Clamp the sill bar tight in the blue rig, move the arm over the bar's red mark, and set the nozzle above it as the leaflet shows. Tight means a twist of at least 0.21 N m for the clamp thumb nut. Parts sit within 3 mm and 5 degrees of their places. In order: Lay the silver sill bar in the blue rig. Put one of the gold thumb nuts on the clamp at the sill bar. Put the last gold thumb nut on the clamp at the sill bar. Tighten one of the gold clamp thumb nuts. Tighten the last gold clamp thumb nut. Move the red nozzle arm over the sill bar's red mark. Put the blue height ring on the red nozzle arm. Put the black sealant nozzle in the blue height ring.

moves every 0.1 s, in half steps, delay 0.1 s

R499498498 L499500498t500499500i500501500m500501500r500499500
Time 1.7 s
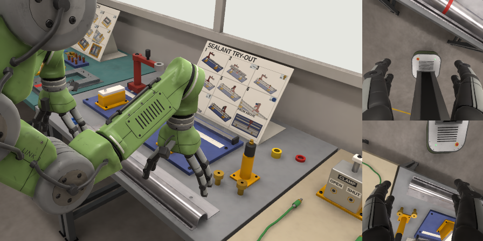C529 R505631412500600500407500537126t518426647i518574647m482574647r482426647e455586356 L425631453500600500593500463126t518574647i518426647m482426647r482574647e372590401

R501494502 L512502506500490500500t500494500i500506500m500506500r500494500
R506488508 L533508518500474500500t500488500i500512500m500512500r500488500
R516478519 L560514533500454500500t500489500i500511500m500511500r500489500
R526470527 L582518545500438500500t500491500i500511500m500511500r500489500
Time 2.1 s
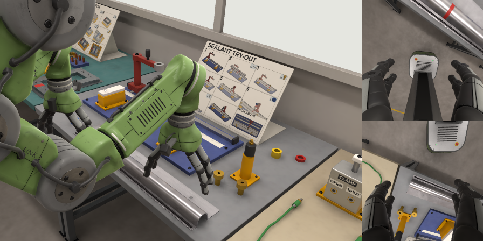C529 R506629414500600500407500537126t518426647i518574647m482574647r482426647e457585358 L431633456499600500598500480109t518563647i518437647m482437647r482563647e377591406

R531466532 L595518550502428499500t500494500i500511500m500511500r500489500
R528466531 L599516548502426499500t500495500i500511500m500511500r500489500
R525464530 L600518547501426497500t500495500i500511500m500511500r500489500
R524462526e525462530 L602522546503426496500t500493500i500504500m500504500r500496500
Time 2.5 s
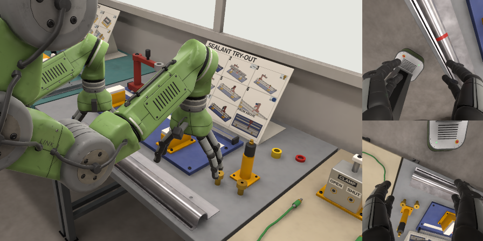C529 R513622421500600500407500537126t518426647i518574647m482574647r482426647e464581366 L452637467499600499595502531089t518555647i518450647m482450647r482550647e394589419

R521464525 L592526544503430496500t500492500i500504500m500504500r500496500
R517470521 L576528539503440496500t500499500i500502500m500502500r500498500
R513474518 L551530529503460496500t500494500i500517499m500517499r500483499
R511480514 L528532517501482497500t500500499i500501500m500501500r500499500
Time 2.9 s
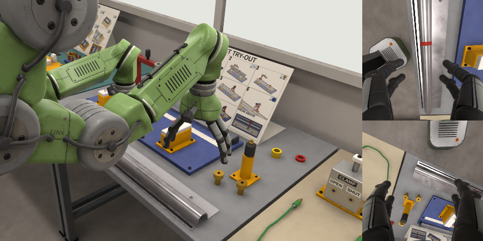C529 R517616426500600500407500537126t518426647i518574647m482574647r482426647e468575371 L468644475499600499574501567076t518549647i518457647m482457647r482543647e408583428

R506488508 L510524506t500497500i500501500m500501500r500499500
Lt500499500i500493500m500493500r500507500
L497502499t500498500
hold
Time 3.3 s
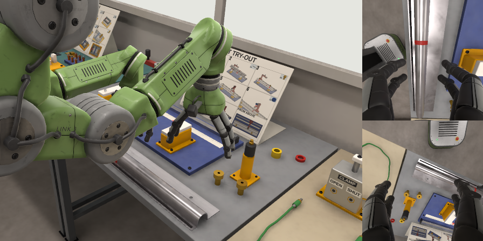C529 R518614427500600500407500537126t518426647i518574647m482574647r482426647e469574372 L470647476500600499573501568074t518546647i518456647m482457647r482544647e409583429

L497498499502500499500
R499498498 L499498498
L498504496t500497500i500503500m500503500r500497500
L497526493t500495500i500505500m500505500r500495500
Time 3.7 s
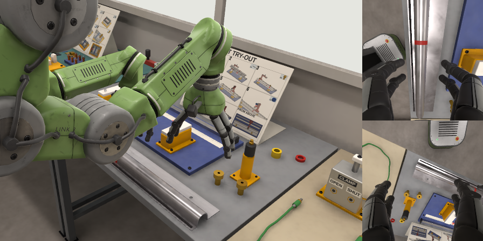C529 R518614427500600500407500537126t518426647i518574647m482574647r482426647e469574372 L470647476500600500573500568075t518545647i518455647m482455647r482545647e409583429

L497548488t500495500i500505500m500505500r500495500
L497566490t500495500i500505500m500505500r500495500
L499572494t500495500i500505500m500505500r500495500
L498564496t500499500i500501500m500501500r500499500
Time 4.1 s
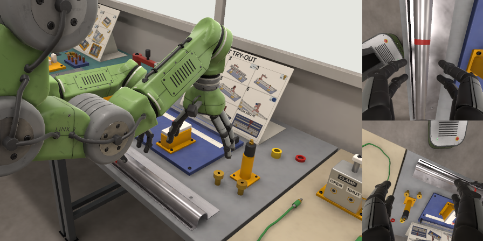C529 R518614427500600500407500537126t518426647i518574647m482574647r482426647e469574372 L470660475499600500573501568061t518538647i518461647m482461647r482539647e410583429

L499546498t500491499i500514498m500514498r500486498
L497522499t500498500i500502500m500502500r500497500
Lt500492499i500511499m500511499r500489499
Lt500502501i500496501m500496501r500504501
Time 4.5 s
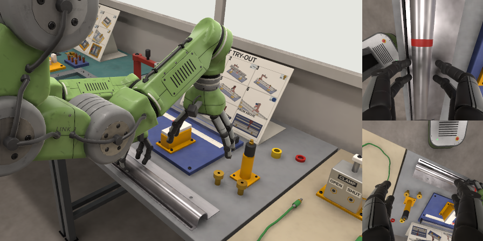C529 R518614427500600500407500537126t518426647i518574647m482574647r482426647e469574372 L470666474500600500573500568048t518533646i518469646m482469646r482531646e411583429

Lt500503500
L497498499500498500500
hold
L498502501
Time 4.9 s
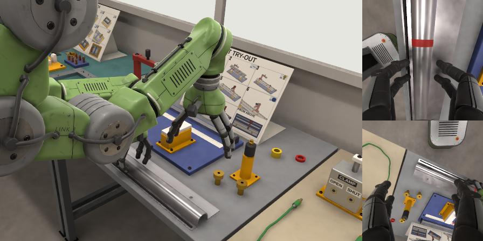C529 R518614427500600500407500537126t518426647i518574647m482574647r482426647e469574372 L470666474500600500572500569054t518536646i518465647m482465647r482535647e411583430

L498504501
L497504499
L496504497
L496506497
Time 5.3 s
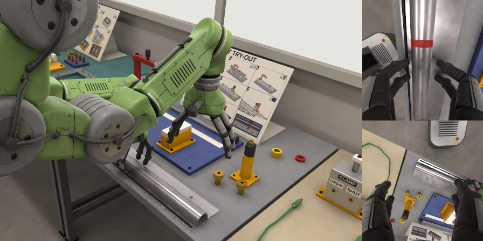C529 R518614427500600500407500537126t518426647i518574647m482574647r482426647e469574372 L470667475500600500572500569055t518536646i518465647m482465647r482535647e412582430

L498506496
L499504498
L497504499
L497498499r500501500
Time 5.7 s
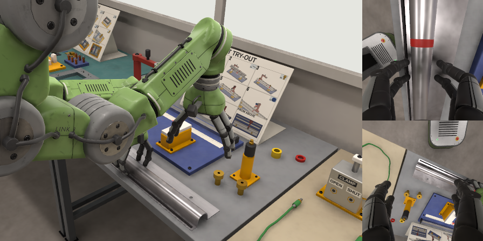C529 R518614427500600500407500537126t518426647i518574647m482574647r482426647e469574372 L471668475500600500572500569055t518536646i518465647m482465647r482534647e412582430

hold
Lr500501500
hold
hold
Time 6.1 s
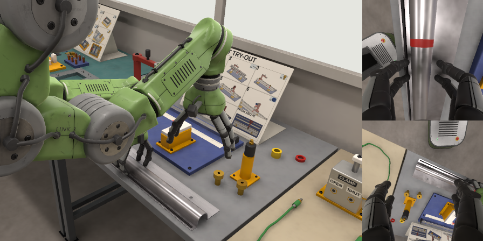C529 R518614427500600500407500537126t518426647i518574647m482574647r482426647e469574372 L471668475500600500572500569055t518536646i518465647m482465647r482535647e412582430

hold
Lt500499500i500501500m500501500r500499500
Lt500495500i500505500m500505500r500495500
hold
Lt500495500i500505500m500505500r500495500
Lt500496500i500505500m500505500r500495500
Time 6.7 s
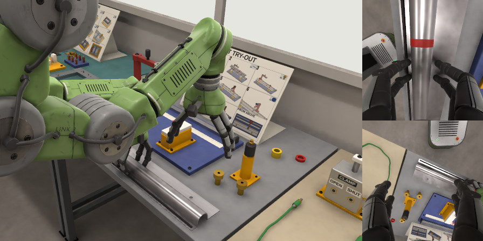C529 R518614427500600500407500537126t518426647i518574647m482574647r482426647e469574372 L471668474500600500572500569047t518531646i518468647m482468647r482531647e412582430

Lt500496500i500506500m500506500r500495500
Lt500496500i500500499m500500499r500495500
Lt500496500r500495500
Lt500496500r500495500
